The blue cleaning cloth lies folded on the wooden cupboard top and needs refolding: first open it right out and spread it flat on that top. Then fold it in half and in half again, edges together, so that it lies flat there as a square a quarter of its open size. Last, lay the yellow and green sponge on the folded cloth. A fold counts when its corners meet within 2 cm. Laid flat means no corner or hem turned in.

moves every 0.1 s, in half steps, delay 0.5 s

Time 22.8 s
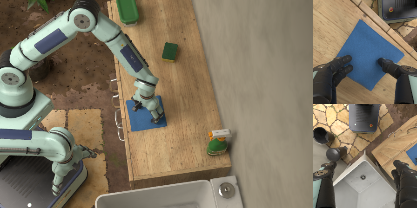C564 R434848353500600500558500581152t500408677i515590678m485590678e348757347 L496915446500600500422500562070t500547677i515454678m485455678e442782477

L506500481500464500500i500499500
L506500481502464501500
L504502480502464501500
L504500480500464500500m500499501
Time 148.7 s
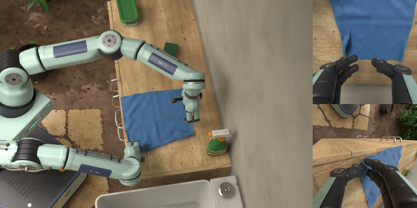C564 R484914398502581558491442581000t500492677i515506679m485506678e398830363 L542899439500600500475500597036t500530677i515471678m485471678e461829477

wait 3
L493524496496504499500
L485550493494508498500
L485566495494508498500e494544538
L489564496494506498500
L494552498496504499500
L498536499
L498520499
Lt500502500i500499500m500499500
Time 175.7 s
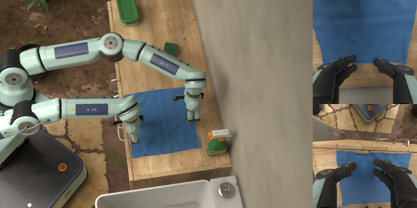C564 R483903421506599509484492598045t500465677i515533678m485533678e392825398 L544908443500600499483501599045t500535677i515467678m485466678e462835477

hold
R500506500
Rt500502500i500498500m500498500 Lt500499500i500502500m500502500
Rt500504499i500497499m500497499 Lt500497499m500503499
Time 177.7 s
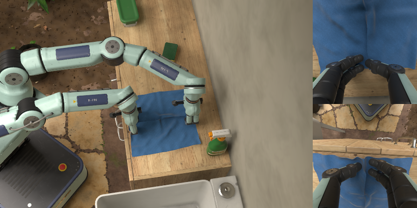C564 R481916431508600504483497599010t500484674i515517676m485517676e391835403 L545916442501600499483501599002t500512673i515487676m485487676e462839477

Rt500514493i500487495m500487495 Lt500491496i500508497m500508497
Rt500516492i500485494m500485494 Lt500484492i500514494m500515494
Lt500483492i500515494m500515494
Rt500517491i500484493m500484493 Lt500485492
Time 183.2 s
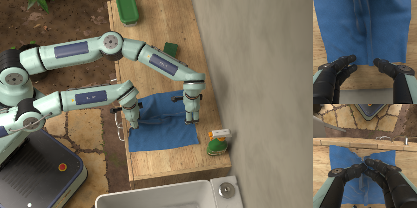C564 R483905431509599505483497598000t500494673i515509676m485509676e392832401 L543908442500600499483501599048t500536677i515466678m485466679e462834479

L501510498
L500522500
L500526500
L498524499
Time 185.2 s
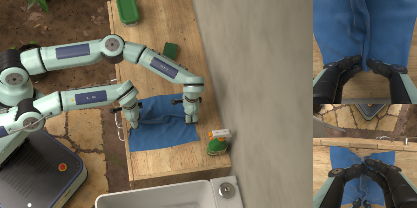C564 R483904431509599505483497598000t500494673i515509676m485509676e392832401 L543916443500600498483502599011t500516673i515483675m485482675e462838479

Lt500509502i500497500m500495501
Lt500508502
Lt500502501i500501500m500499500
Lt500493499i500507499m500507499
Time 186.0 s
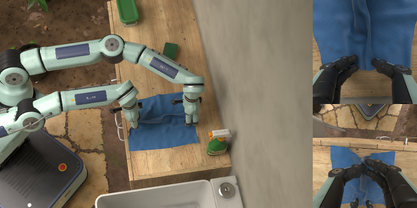C564 R483905431509599505483497598000t500494673i515509676m485509676e392832401 L543915443500600498483502599036t500529676i515471678m485470678e462838479

Lt500497501i500504500m500504500
Lt500500502i500502501m500502501
Lt500499501i500504500m500503500
Lm500504500
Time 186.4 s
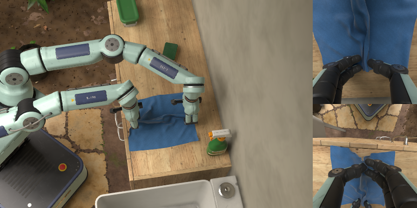C564 R483905431509599505483497598000t500494673i515509676m485509676e392832402 L543917443500600499483501599001t500510670i515487674m485486674e462839479

L500504500t500495499i500506499m500505499
Lt500491497i500509497m500508497
Lt500488495i500511496m500511496
Lt500483491i500516493m500515493
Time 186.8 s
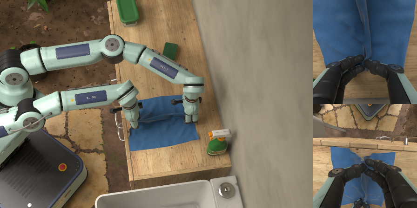C564 R483905431509599505483497598000t500494673i515509676m485509676e392832401 L543916443500600498483502599000t500508671i515489675m485489675e462838479

Lt500482491m500516493
Li500517493m500516493
hold
Lt500482490m500517492
Lt500481490
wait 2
L498488499
L496470499i500518492
L496448499
L494440498e497468503
L496458499e497480503
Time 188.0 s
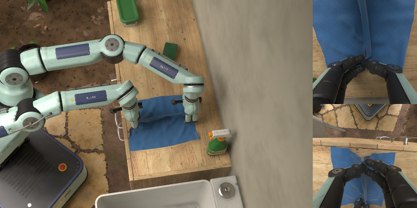C564 R483905431509599505483497598000t500494673i515509676m485509676e392832401 L543916443500600498483502599000t500507672i515490676m485490676e462838479

L498486499m500518492e500496500
hold
hold
Lt500480489
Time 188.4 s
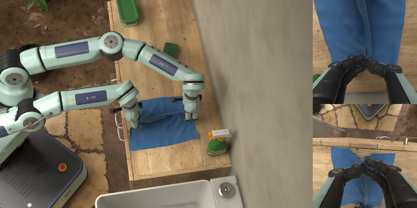C564 R483905431509599505483497598000t500494673i515509676m485509676e392832401 L543907443500600498483502599000t500507672i515491676m485490676e461833480

hold
hold
Li500518491
R500498500 L499498502
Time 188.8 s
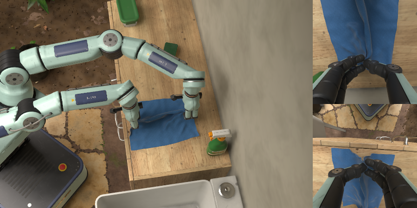C564 R483905431509599505483497598000t500494673i515509676m485509676e392832402 L542905443500600498483502599000t500507673i515491676m485491676e461832480

R497486516505500497500 L497484516494500498500
R492472533513500493500 L495468536486500498500
R488454553516500490500 L493454556478500495500
R486446563521500488500 L491446568472500495500
R488442570523500488500 L493438575468500494500
R485436573525498487500 L490436577468500496500e460498582
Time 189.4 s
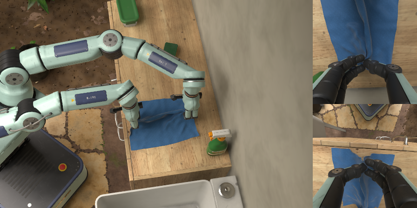C564 R483904432509599506483496598000t500494673i515509676m485509676e391830402 L542904443500600497483503599000t500507673i515491676m485491676e461831482

R486434571523498488500 L491432575470500495500
R488430565519500491500 L492430567476500497500
R490424558513500493500 L492422558484500497500
R490416551 L491418549
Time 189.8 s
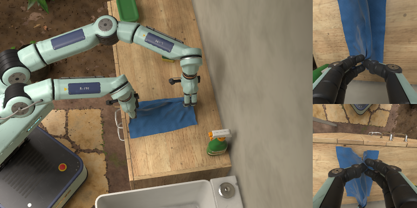C564 R481893445517596520482483597000t500494673i515509676m485509676e384812409 L541893457504598479484521596000t500507673i515491676m485491676e454828499

R488434553503500499500 L489438553
R488478563 L490482564
R493526550 L493528548
R501560504 L502560501e503536511
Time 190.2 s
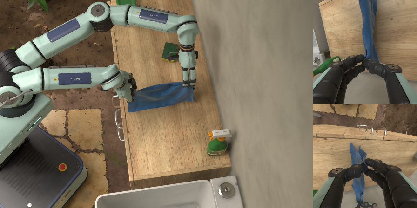C564 R479879460524591533480472594000t500494673i515509676m485509676e378801412 L539878471507592462485538591000t500507673i515491676m485491676e447824510

R510568455501500503500 L508572454504502501500e516544495
R515568427504498508500e526506458 L511566426511502504500e524532472
R515562421507496511500 L513560420520500504500e530520457
R515558419508496515500 L514554416526498504500
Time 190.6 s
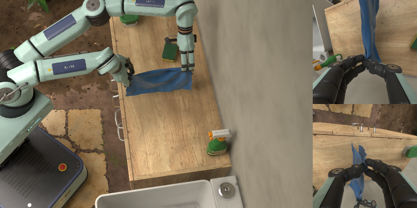C564 R476873471524591533480471594000t500494673i515509676m485509676e377804416 L537873482507592462485539591000t500507673i515491676m485491676e444820513

R515554419508496515500 L512552416529500503500
R516554417507496517500 L514552414530500503500
R516554417507496517500 L514554414530500505500
R516556417509496518500 L514552414528500505500
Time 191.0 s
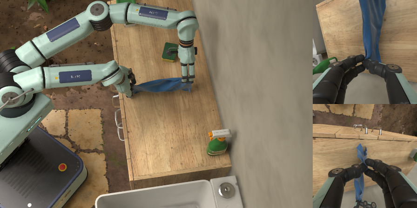C564 R479887459520591536480468593000t500494673i515509676m485509676e381806409 L540887470505595468485532593000t500507673i515491676m485491676e449827508

R516554417510496516500 L514552416529500503500
R515554421509496511500 L513550418529500503500
R512550428508496507500 L511548426527500502500
R508544442510498503500 L509542440521500500500
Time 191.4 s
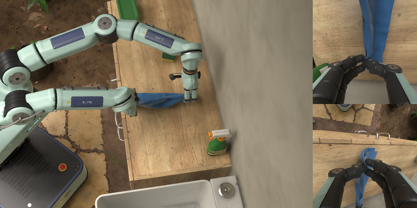C564 R481898442508591541482461590000t500494673i515509676m485509676e391817396 L542899453501599489484511598000t500507673i515491676m485491676e458829490

R506530462506498500500 L506530460515500500500
R503512484
L501502496503500499500
hold
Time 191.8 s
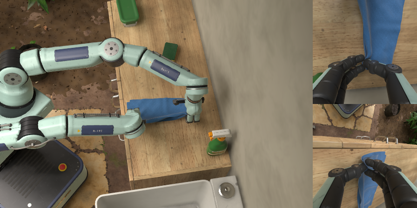C564 R484909426499588547483454587000t500494673i515509676m485509676e398838382 L545909436499600508484492598000t500507673i515491676m485491676e464834464

R500500500
hold
hold
hold
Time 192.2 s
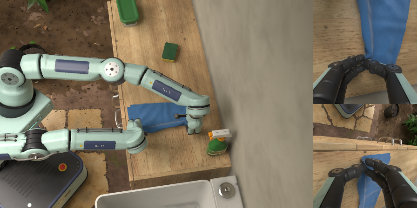C564 R485913421498587549482451585000t500494673i515509676m485509676e398844377 L546913431498599515484485598000t500507673i515491676m485491676e464838453

hold
hold
hold
hold
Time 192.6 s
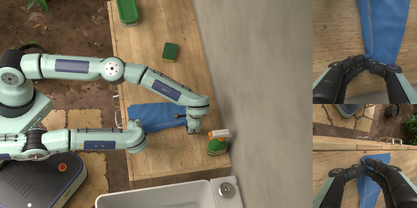C564 R485914421498587549482452586000t500494673i515509676m485509676e398844377 L546913431499599515484485598000t500507673i515491676m485491676e464838453

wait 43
Lt500482490i500517492m500517492
Lt500493496i500507496m500507496
Lt500510502i500492501m500492501
Lt500520504i500484502m500484502
Lt500522504i500483502m500483502
Lt500512502i500490501m500489501
Lm500496500
hold
hold
hold
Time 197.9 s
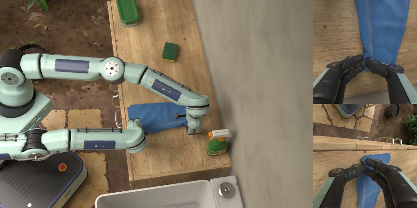C564 R485914421498587549482452586000t500494673i515509676m485509676e398844377 L546913431499599515484485598017t500520675i515481678m485481677e464838453

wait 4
L499496502498500499500t500503500i500497500m500498500
L499486504494500498500
L498472508490500499500t500502500e501486542
L497462510485500500500m500499500e500484548
L498460514485500500500
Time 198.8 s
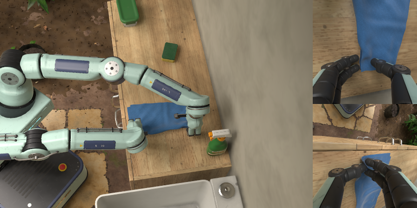C564 R485914421498587549482452586000t500494673i515509676m485509676e398844377 L546913431499599515484485598031t500528677i515474678m485474678e464838453

L498462514485500500500
L497468510488500498500
L499482504492500500500
L499492502
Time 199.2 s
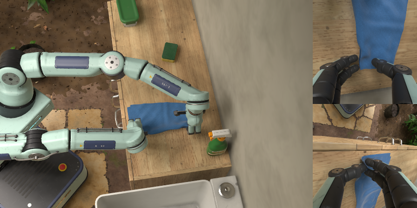C564 R485914421498587549482452586000t500494673i515509676m485509676e398845377 L546909432500600508484492598035t500530677i515472678m485472678e464835461

hold
hold
hold
L494498513t500502500i500498500m500497500
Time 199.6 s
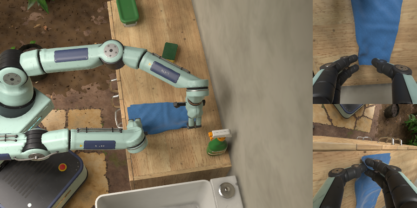C564 R485914421498587549482452586000t500494673i515509676m485509676e398845377 L545902435501600500484500599036t500530677i515472678m485472678e463831469

L488496526t500506500i500494500m500494500
L485492535t500509500i500491500m500491500
L483492533t500510500i500489500m500490500
L483492533t500511500i500489500m500489500
L483494533t500511500i500489500m500489500
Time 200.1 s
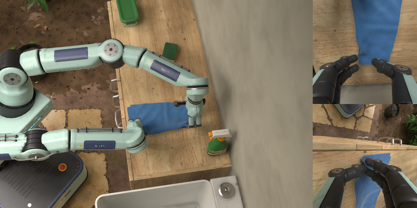C564 R485914421498587549482452586000t500494673i515509676m485509676e398845377 L545902434500600500484500599036t500530677i515471678m485472678e463831470

L485492533e493496536
L487494529
L490496518
L496498507
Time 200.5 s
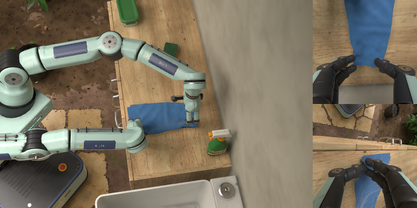C564 R485914421498587549482451586000t500494673i515509676m485509676e398845377 L542901441500600500484500599056t500540677i515461678m485462678e461828480

hold
hold
hold
L509508505500502500500t500498500i500502500m500502500
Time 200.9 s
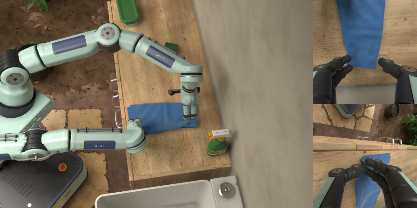C564 R485914421498587549482451586000t500494673i515509676m485509676e398845377 L539900448500600500484500599074t500549677i515453678m485453678e459827487

L520516509500506500500t500495500i500505500m500505500
L527520513500508500500t500491500i500509500m500509500
L527520513502508501500t500490500i500511500m500511500
L527520513502508501500t500489500i500511500m500511500
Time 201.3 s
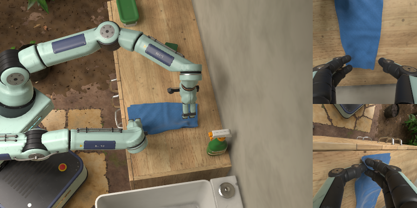C564 R485914421498587549482452586000t500494673i515509676m485509676e398845377 L539899448500600500484500599074t500549677i515452678m485453678e459827487

L526522512500508500500t500496499i500503499m500503499
L524524512501508498500t500486497i500510498m500510498
L522526511503508499500t500498500i500503500m500502500
L517530507t500495500i500504500m500504500
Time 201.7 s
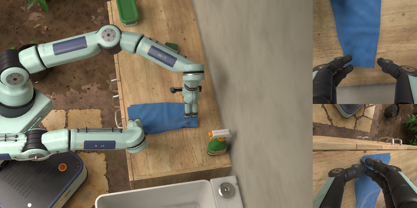C564 R485914421498587549482452586000t500494673i515509676m485509676e398845377 L543903450500600500488500599061t500543677i515459678m485459678e461830481

L512532502t500503501i500499501m500499501
L506532502t500502501
L500526500
L499516502
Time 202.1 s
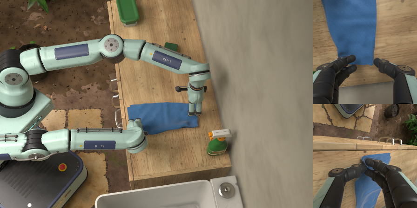C564 R485914421498587549482452586000t500494673i515509676m485509676e398845377 L548908453499600500494500600039t500530675i515469677m485469677e463835473

Lt500498500i500502500m500501500
L501502498i500501500
L502502494500502500500t500492498i500506499m500505499
L500502494t500497500i500502500m500502500
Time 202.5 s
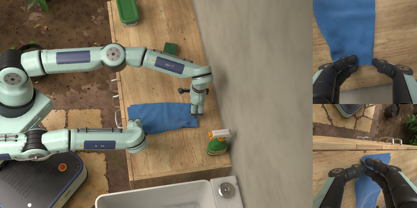C564 R485914421498587549482452586000t500494673i515509676m485509676e398845377 L550914453499600501495499600041t500532676i515469678m485469678e464840469

L500502494t500496501i500504501m500504501
L500500494t500498501i500503501m500503501
L500502492t500496500i500503501m500504500
L500502494t500496500i500504500m500505500
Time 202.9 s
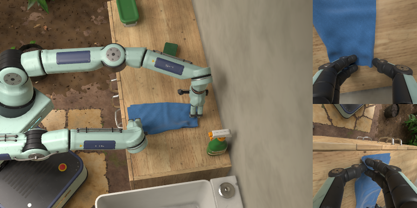C564 R485914421498587549482452586000t500494673i515509676m485509676e398845377 L550915453499600501495499600038t500531677i515470678m485470678e464840469

L500502494t500493498i500504499m500505499
L500502494498500499500t500482493i500513496m500514496
L500502494t500473487i500520492m500521492
L500500494t500476488i500519492m500520492
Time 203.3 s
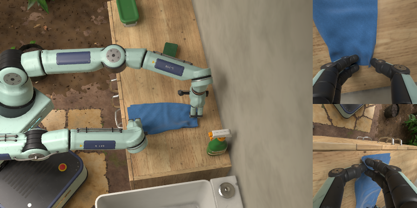C564 R485913421498587549482452586000t500494673i515509676m485509676e398845377 L551915452500600501496499600028t500526677i515475678m485474678e464840468

L500498492t500485493i500514495m500514495
L500500492
L500500494t500485493i500514495
L500500494t500484492i500515494m500514494
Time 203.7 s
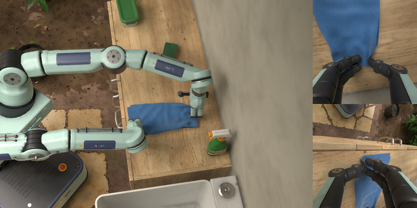C564 R485914421498587549482452586000t500494673i515509676m485509676e398845377 L551916450500600500496500600004t500512672i515485675m485485676e464840468

Lm500515494
Lt500483492
Lt500483491i500516493
Lt500482491m500516493
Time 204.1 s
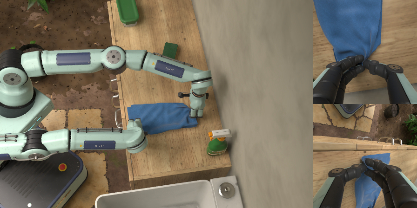C564 R485914421498587549482452586000t500494673i515509676m485509676e398845377 L551916449500600500496500600000t500506671i515490674m485490675e464841467

Li500517493
hold
Lt500482490m500517492
Lt500481490i500518492
hold
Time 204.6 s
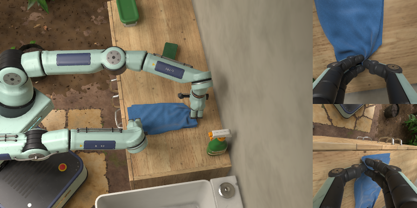C564 R485914421498587549482452586000t500494673i515509676m485509676e398845377 L551916449500600500496500600000t500506672i515490675m485490676e464841466

hold
L501482498t500481489m500518492
L499468497
L498462499i500519492
L499468502
L500480500
Lt500480489m500518491
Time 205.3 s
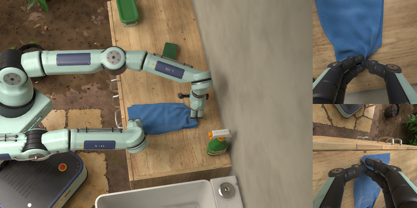C564 R485914421498587549482452586000t500494673i515509676m485509676e398845377 L551916449500600500496500600000t500506673i515489676m485490676e464840466

hold
hold
R497500510 L495498515500498500500i500519491
R494500519 L490496531500496500500m500519491e494496546
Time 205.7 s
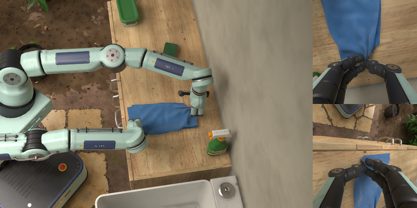C564 R485914421498587549482452586000t500494673i515509676m485509676e398845377 L551909448500600500496500600000t500506673i515490676m485490676e464836466

R492498527 L487492542500496500500e490494558
R491498529 L484492543500496500500
R492500527 L485492541500496500500
R491498529 L487492542500496500500
